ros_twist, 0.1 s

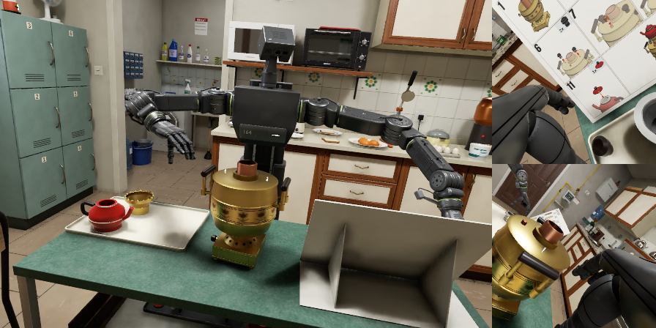R 564 -190 285, 16 34 -93, 39 84 37, 81, tips 12 -8 104, 18 83 106, 3 87 105, -11 87 103, -24 87 86. L 504 598 87, 0 0 -100, -99 -11 0, 81, tips 13 10 103, 20 -89 104, 5 -89 105, -8 -34 55, -18 -33 50. Base. Camera 1371 96 532, -95 -12 -29, -15 99 8

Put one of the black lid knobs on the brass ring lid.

right_twist: {linear: {x: 0.000, y: 0.000, z: 0.000}, angular: {x: 0.00, y: 0.00, z: 0.00}}
right_gripper: {position: 0.081}
right_thumb: {thumb_x: 0.000, thumb_y: 0.000, thumb_z: 0.000}
right_index: {index_x: 0.000, index_y: 0.000, index_z: 0.000}
right_middle: {middle_x: 0.000, middle_y: 0.000, middle_z: 0.000}
right_ring: {ring_x: 0.000, ring_y: 0.000, ring_z: 0.000}
right_little: {little_x: 0.000, little_y: 0.000, little_z: 0.000}
left_twist: {linear: {x: -0.004, y: -0.002, z: -0.010}, angular: {x: 0.00, y: 0.00, z: 0.00}}
left_gripper: {position: 0.081}
left_thumb: {thumb_x: -0.004, thumb_y: -0.053, thumb_z: 0.007}
left_index: {index_x: 0.005, index_y: 0.052, index_z: 0.010}
left_middle: {middle_x: 0.002, middle_y: 0.043, middle_z: -0.002}
left_ring: {ring_x: 0.000, ring_y: 0.000, ring_z: 0.000}
left_little: {little_x: 0.000, little_y: 0.000, little_z: 0.000}
cmd_vel: {linear: {x: 0.000, y: 0.000}, angular: {z: 0.00}}
